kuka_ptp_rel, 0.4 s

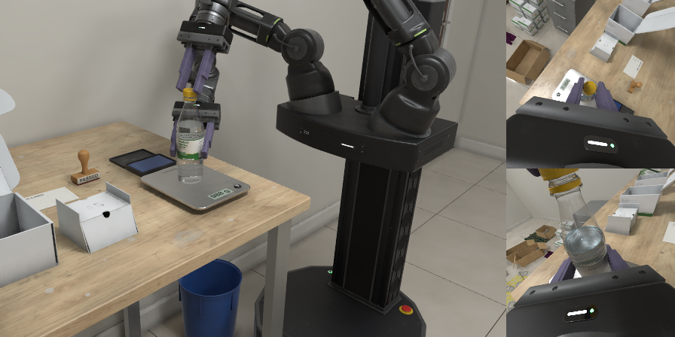R joints -111 -51 -117 129 -3 -11 -76, 582 -111 98, 71 57 -42, 62 -78 0, 61. L joints -76 54 -47 76 -10 57 63, 570 -121 244, 55 18 -82, 31 -95 0, 31. Torso joints 595. Camera 1304 722 535, -69 -61 -40, -67 74 4

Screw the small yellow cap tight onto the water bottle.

R: PTP_REL {A1 0.02, A2 -0.01, A3 0.00, A4 -0.05, A5 0.00, A6 0.08, A7 0.00}
R: GRIP(53.0)
L: PTP_REL {A1 7.45, A2 -15.19, A3 10.41, A4 13.79, A5 -2.32, A6 -16.83, A7 -29.04}
L: GRIP(18.2)
